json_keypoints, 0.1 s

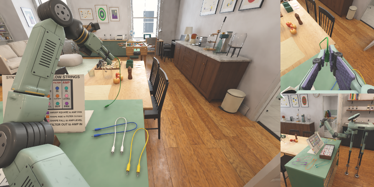R 816 140 346, 59 -42 -69, -58 -81 -1, 11. Base. Head -1 31. Camera 246 -2 490, 86 -2 -52, -2 -100 0
{"arm": {"points": [745.0, 190.5, 428.5, 825.2, 152.6, 346.2, 807.4, 127.6, 346.0]}, "base": [0.0, 0.0, 0.000], "head": [-0.023, 0.541]}

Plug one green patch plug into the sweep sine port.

{"arm": {"points": [706.9, 186.4, 467.1, 800.2, 154.8, 397.9, 791.8, 136.6, 397.7]}, "base": [-0.1, 0.2, 0.000]}
